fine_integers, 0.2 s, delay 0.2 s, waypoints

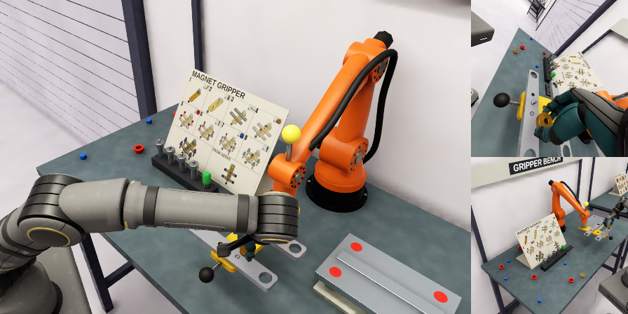R 477 -202 206, 1 -1 -100, 32 95 0, 22, tips 14 20 105, 19 55 106, 3 55 105. Base. Camera 204 -597 782, 42 68 -60, 86 -52 1
47735,-20225,20551,5106,30917,-65,2213,1373,2001,10452,1859,5482,10565,328,5467,10524,0,0,0

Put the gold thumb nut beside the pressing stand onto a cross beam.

46787,-16137,20540,2321,31326,-1,829,1539,3396,10137,1730,4534,10274,351,5108,10403,-18,0,0
